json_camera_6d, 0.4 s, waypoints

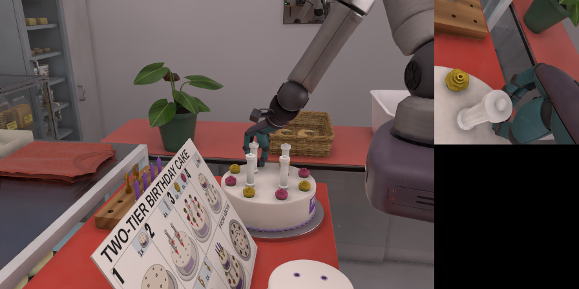R 114 45 1114, 2 94 35, -60 -26 75, 23, tips 15 26 124, 23 64 126, 6 63 126, -10 43 56, -22 41 51. Base. Camera 539, -2 -94 -35
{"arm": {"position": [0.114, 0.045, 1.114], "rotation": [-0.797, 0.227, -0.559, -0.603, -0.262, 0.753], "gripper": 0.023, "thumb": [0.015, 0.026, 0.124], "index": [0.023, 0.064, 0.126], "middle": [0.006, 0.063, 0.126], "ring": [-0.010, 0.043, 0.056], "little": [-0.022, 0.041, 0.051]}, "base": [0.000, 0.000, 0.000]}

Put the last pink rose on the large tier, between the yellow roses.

{"arm": {"position": [0.114, 0.044, 1.114], "rotation": [-0.797, 0.228, -0.560, -0.604, -0.261, 0.753], "gripper": 0.025, "thumb": [0.015, 0.024, 0.124], "index": [0.023, 0.066, 0.125], "middle": [0.006, 0.065, 0.126], "ring": [-0.010, 0.043, 0.056], "little": [-0.021, 0.041, 0.051]}, "base": [0.000, 0.000, 0.000]}
